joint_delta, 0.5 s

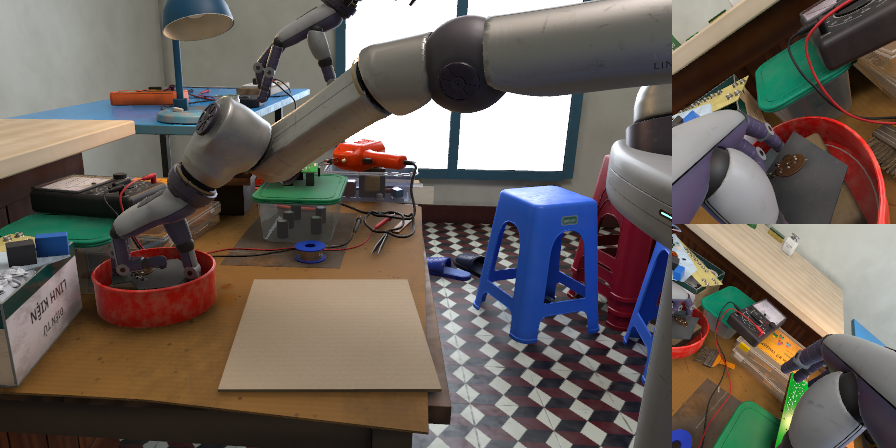R joints 9 30 113 -107 11 88, 600 -294 872, 0 0 -100, 100 0 0, 106, tips 16 -12 136, 28 115 137, 6 116 138, -18 116 134. L joints -16 97 33 -64 28 68, 771 -17 638, 5 -8 -100, -99 -10 -4, 60, tips 16 6 137, 27 -105 138, 5 -35 96, -11 -30 86. Camera 452 713 960, 8 -95 -30, -100 -8 0

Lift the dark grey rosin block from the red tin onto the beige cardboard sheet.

L494429597456494554482t503451498i496548495m500504491r500502491
